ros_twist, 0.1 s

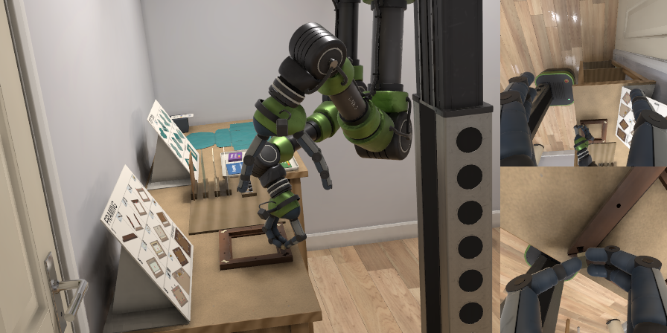R 336 46 835, 7 -3 -100, 69 -72 7, 4, tips 0 -11 129, 12 11 131, -12 11 131. L 359 496 1157, 2 2 -100, 99 -14 2, 126, tips 0 75 145, 12 -74 147, -12 -74 147. Base. Camera 446 1558 1502, -3 -96 -28, -99 6 -11

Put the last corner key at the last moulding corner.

right_twist: {linear: {x: 0.003, y: -0.006, z: -0.027}, angular: {x: 0.00, y: 0.00, z: 0.00}}
right_gripper: {position: 0.000}
right_thumb: {thumb_x: 0.000, thumb_y: 0.000, thumb_z: 0.000}
right_index: {index_x: 0.000, index_y: 0.000, index_z: 0.000}
right_middle: {middle_x: 0.000, middle_y: 0.000, middle_z: 0.000}
left_twist: {linear: {x: 0.000, y: 0.000, z: 0.000}, angular: {x: 0.00, y: 0.00, z: 0.00}}
left_gripper: {position: 0.126}
left_thumb: {thumb_x: 0.000, thumb_y: 0.000, thumb_z: 0.000}
left_index: {index_x: 0.000, index_y: 0.000, index_z: 0.000}
left_middle: {middle_x: 0.000, middle_y: 0.000, middle_z: 0.000}
cmd_vel: {linear: {x: 0.000, y: 0.000}, angular: {z: 0.00}}
